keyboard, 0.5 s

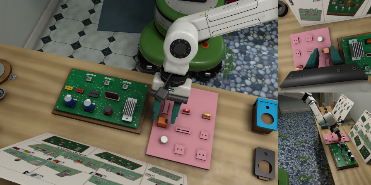R 67 650 267, -12 89 -44, -97 -1 24, 39. Camera 1499, -1 89 46, 100 1 0

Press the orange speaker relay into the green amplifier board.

> a1 f21 w1 l1
